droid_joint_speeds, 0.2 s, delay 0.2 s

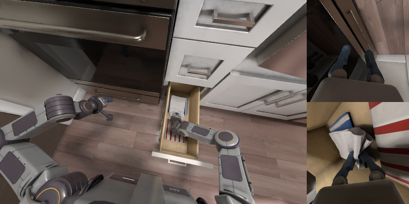R joints 67 20 56 83 19 57 -127, 441 -134 184, 70 -9 -71, -70 8 -71, 3. L joints 87 76 105 134 83 17 11, 364 298 448, 50 0 -87, -61 71 -36, 35. Torso joints 36. Base. Camera 215 10 974, 36 7 -93, 18 -98 0

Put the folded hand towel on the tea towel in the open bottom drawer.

[-0.06, 0.09, 0.07, 0.16, -0.07, 0.14, -0.12, 1.00, -0.01, 0.00, 0.00, -0.01, -0.01, 0.01, -0.01, 0.51, 0.003, 0.000, 0.000, 0.00]
